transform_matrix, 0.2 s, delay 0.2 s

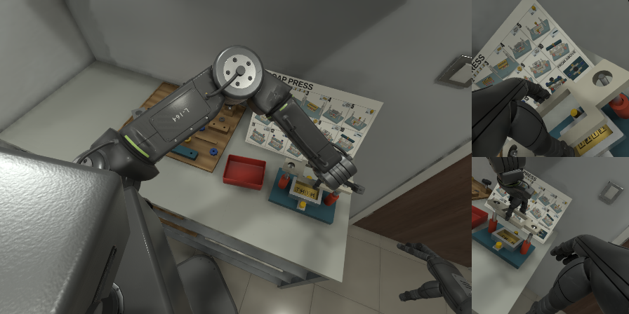R 543 -189 250, -10 26 -96, 72 68 12, 81, tips 13 -10 103, 18 89 104, 3 90 105, -11 90 102, -24 88 86. L 587 99 165, -2 1 -100, -77 -64 1, 70, tips 13 1 105, 20 -82 105, 6 -82 105, -8 -36 47, -19 -35 43. Base. Camera 187 -57 753, 29 47 -83, 88 -47 4
right matrix: -0.688 0.720 -0.096 0.543 0.679 0.684 0.265 -0.189 0.256 0.117 -0.960 0.250; gripper: 0.081; thumb: 0.013 -0.010 0.103; index: 0.018 0.089 0.104; middle: 0.003 0.090 0.105; ring: -0.011 0.090 0.102; little: -0.024 0.088 0.086
left matrix: 0.639 -0.769 -0.019 0.587 -0.769 -0.640 0.012 0.099 -0.021 0.007 -1.000 0.165; gripper: 0.070; thumb: 0.013 0.001 0.105; index: 0.020 -0.082 0.105; middle: 0.006 -0.082 0.105; ring: -0.008 -0.036 0.047; little: -0.019 -0.035 0.043
base: 0.000 0.000 0.000

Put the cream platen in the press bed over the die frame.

right matrix: -0.688 0.720 -0.096 0.542 0.679 0.685 0.264 -0.189 0.256 0.116 -0.960 0.250
left matrix: 0.639 -0.769 -0.017 0.585 -0.769 -0.639 0.012 0.099 -0.020 0.006 -1.000 0.130; gripper: 0.056; thumb: 0.015 -0.034 0.102; index: 0.019 -0.063 0.107; middle: 0.005 -0.065 0.104; little: -0.018 -0.035 0.043
